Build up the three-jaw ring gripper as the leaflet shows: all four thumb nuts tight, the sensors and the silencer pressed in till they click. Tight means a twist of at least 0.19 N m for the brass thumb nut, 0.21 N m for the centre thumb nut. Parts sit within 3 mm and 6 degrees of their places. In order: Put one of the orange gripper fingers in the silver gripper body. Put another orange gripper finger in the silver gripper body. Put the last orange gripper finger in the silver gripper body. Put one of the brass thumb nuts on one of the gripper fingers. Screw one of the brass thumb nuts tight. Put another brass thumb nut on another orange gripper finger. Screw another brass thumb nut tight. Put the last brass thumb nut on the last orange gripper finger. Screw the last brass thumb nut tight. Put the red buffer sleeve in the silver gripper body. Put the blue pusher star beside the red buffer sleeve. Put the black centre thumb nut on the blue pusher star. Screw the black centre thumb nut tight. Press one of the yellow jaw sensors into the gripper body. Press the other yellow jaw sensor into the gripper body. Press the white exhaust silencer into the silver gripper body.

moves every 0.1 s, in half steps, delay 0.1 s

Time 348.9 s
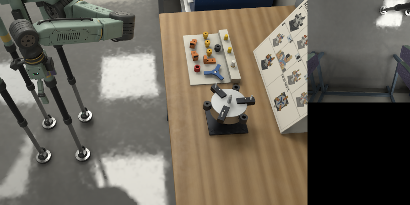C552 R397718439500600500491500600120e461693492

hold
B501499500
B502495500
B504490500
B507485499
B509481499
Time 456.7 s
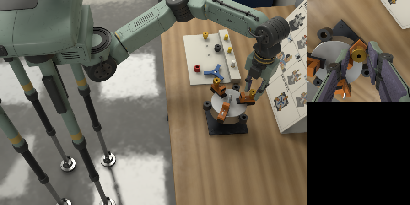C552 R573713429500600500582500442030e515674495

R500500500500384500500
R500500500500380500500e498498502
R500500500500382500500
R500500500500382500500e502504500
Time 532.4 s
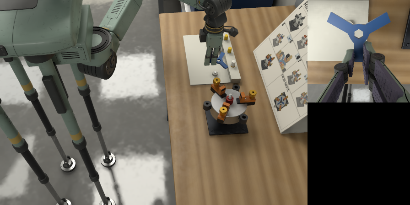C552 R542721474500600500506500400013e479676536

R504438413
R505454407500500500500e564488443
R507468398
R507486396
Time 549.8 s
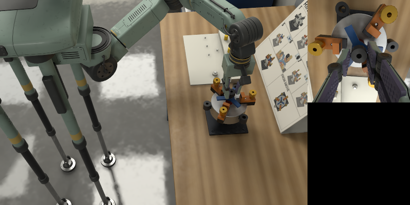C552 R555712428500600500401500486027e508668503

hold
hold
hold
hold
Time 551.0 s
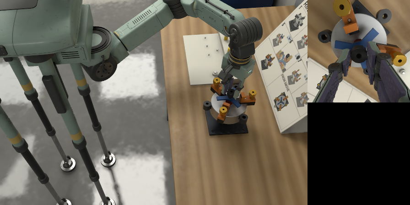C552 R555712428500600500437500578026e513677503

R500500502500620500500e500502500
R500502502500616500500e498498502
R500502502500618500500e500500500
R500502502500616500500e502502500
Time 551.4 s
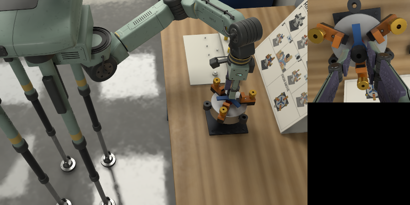C552 R555712428500600500517500599026e513679503

R500502502502616500500e500498500
R500502502502620500500e502504500
R500502502500620500500e498496502
R499502504502618500500e500500500
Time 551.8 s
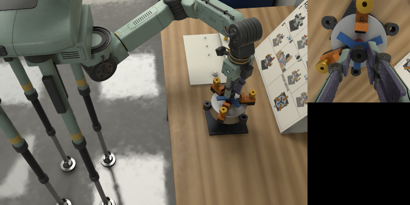C552 R555712428500600500584500555026e513679503

R501502504502620500500e498496500
R501502504502618500500e500500500
R502502502500618500500e500502500
R502502502500620500500e500498498
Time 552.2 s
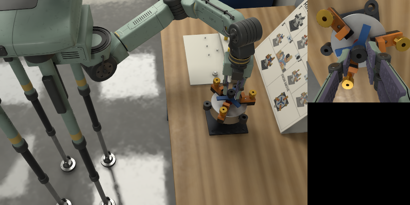C552 R555712428500600500597500474026e513679503

R502502502500620500500e502504500
R502502502500618500500e498494502
R502502502500618500500e500500500
R502502502500618500500e498498500
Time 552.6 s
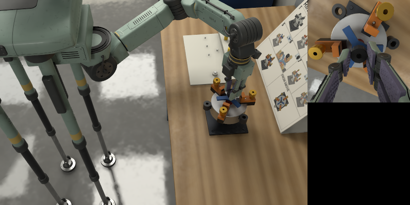C552 R555712428500600500545500411026e513679503

R502502502500618500500e500500498
R502502500500618500500
R502502500500610500500e507512497
R502502500500574500500
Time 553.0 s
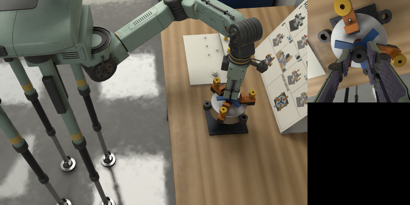C552 R555712428500600500465500406026e514680503

hold
hold
hold
R502502500500500500510
R502502500500500500508
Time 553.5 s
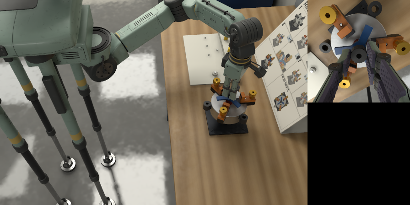C552 R555712428500600500445500417026e514681503

hold
hold
R500498500500474498500e493486503
R500498500500430498500
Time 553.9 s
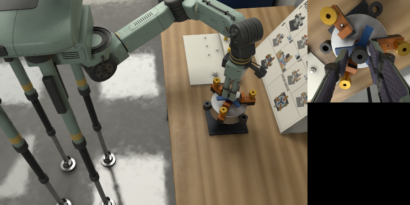C552 R555712428500600500445500417034e514681503

R500496502500396500500e483464503
R498498500500384500500
R500498500500382500500e479460502
R498500500500380500500
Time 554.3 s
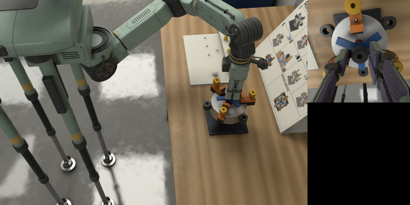C552 R555712428500600500503500400034e511675503

R500500502500382500500e489480502
R500500500500382500500
R500502500500384500500e502506500
R500500500500380500500
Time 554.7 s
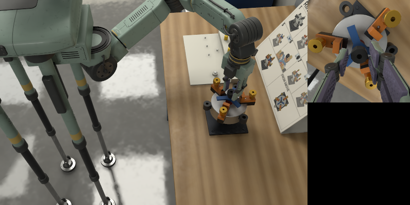C552 R555712428500600501576500435034e509670503

R500500500500382500500e504510503
R500498500500382498500
R498500498500382500500e504506501
R500500500500382500500
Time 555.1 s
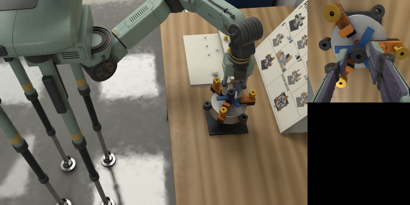C552 R555712428500600500599500514034e509670503

R500502500500380500500e502506500
R500500500500382500500
R500500498500380500500e500502500
R500498500500382500500e500498500
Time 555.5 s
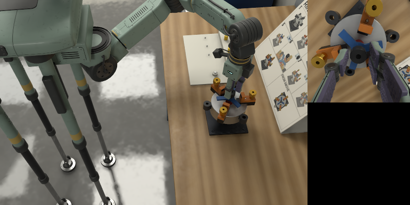C552 R555712428500600500556500583034e509670503

R500500500500382500500e506510501
R500500500500382500500
R500502500500382500500e502504500
R500500500500382498500
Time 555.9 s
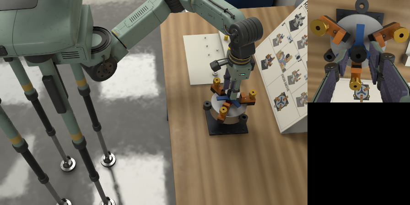C552 R555712428500600500476500597034e509670503

R502500500500380500500e500502500
R502498500500382500500
R500500500500384500500e498496500
R500500500500382500500e500498500
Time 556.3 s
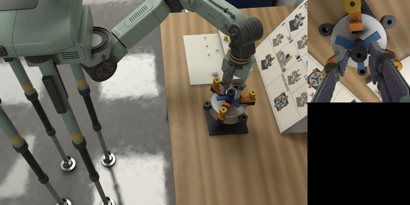C552 R555712428500600500412500547034e509670503

R500500500500406500500
R502500500500450500500
R500500500
hold
